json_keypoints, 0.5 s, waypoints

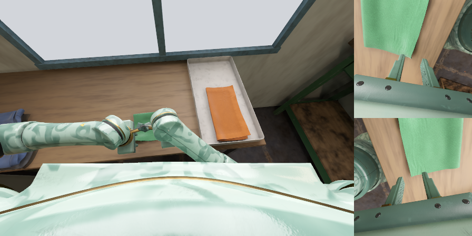R 295 42 851, 19 6 -98, 97 13 20, 39. L 274 177 850, 19 1 -98, -97 -13 -19, 35. Base. Head 0 64. Camera 116 0 1385, 44 0 -90, 0 -100 0
{"right": {"points": [272.0, 34.3, 968.2, 266.0, 37.6, 844.8, 323.6, 45.5, 856.5]}, "left": {"points": [251.2, 175.5, 967.5, 247.5, 173.6, 844.5, 300.9, 180.8, 855.0]}, "base": [0.0, 0.0, 0.000], "head": [-0.001, 1.118]}

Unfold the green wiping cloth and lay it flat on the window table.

{"right": {"points": [359.3, 45.3, 963.8, 333.2, 45.1, 841.9, 400.0, 53.0, 846.2]}, "left": {"points": [346.7, 184.7, 960.5, 321.1, 180.7, 838.6, 387.9, 188.7, 843.0]}}
